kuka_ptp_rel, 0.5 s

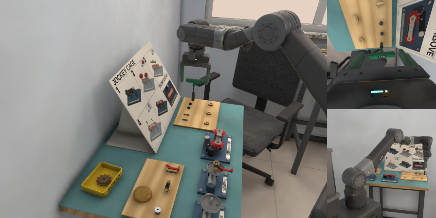R joints 6 67 29 0 84 56, 778 -143 111, 0 0 -100, 88 47 0, 100. Torso joints 424. Base. Camera 152 750 635, 57 -63 -53, -74 -68 1

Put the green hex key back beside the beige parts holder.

PTP_REL {A1 -0.37, A2 -9.57, A3 12.90, A4 0.00, A5 -3.35, A6 0.38}
